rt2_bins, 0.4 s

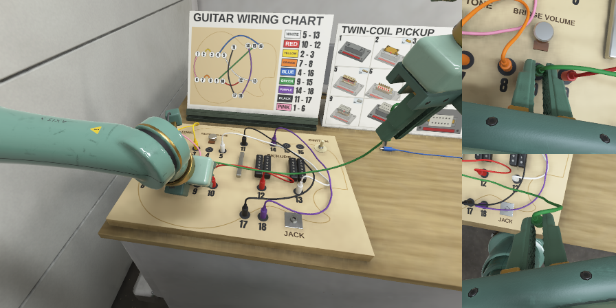R 437 -217 236, 32 7 -95, 24 -97 1, 10. L 526 76 49, 56 -11 -82, -19 -98 0, 10. Base. Head 0 41. Camera 190 0 408, 75 0 -66, 0 -100 0

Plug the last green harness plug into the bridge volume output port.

0 128 128 128 128 128 128 255 128 128 123 128 128 128 254 128 128 128 128 128
